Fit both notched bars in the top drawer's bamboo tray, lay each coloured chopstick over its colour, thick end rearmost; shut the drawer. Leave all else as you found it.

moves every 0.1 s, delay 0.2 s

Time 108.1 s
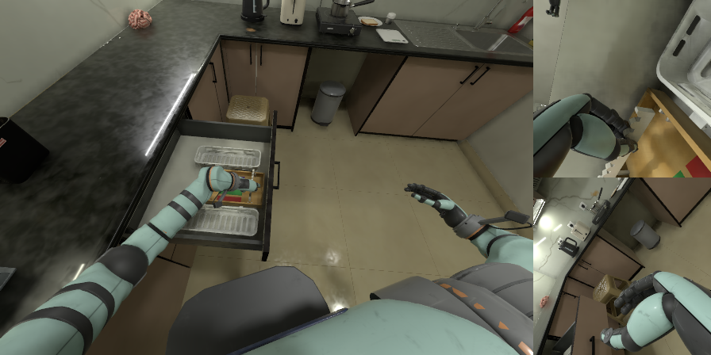C557 R605603308409500542538544582030t513518604i518561605m503561606e597605208 L491657337509591540401510498002t513468605i519454606m504452605e429607260

L499503498
L498503498499500500500
L499502500
L500501501
L500502500502500500500
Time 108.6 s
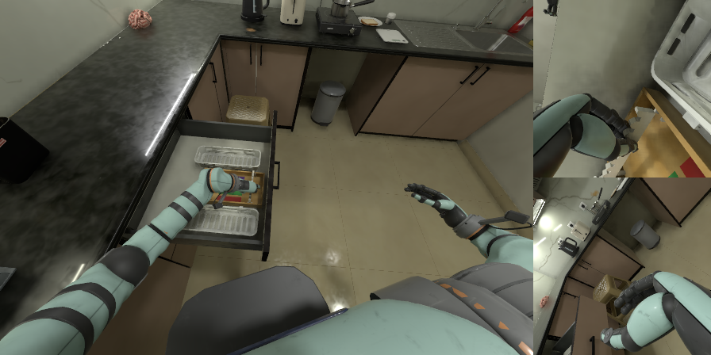C557 R605602308409500542538544582030t513518604i518561605m503561606e597605208 L491659336509592539401510498002t513468605i519454606m504452605e430607260

L499503499504500500500
L499504498505500500500
L499504498504500500500
L499502498
L499500499501500500500
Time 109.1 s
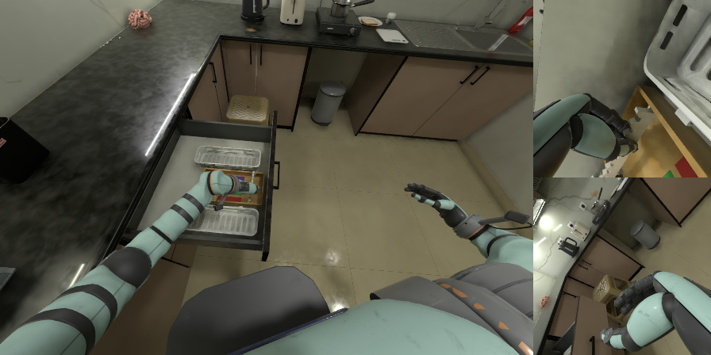C557 R605603308409500542538544582030t513518604i518561605m503561606e597605208 L491661337509590543401510499002t513468605i519454606m504452605e430609258

hold
hold
L499505498502500500500
L499510498504500500500
L499508498
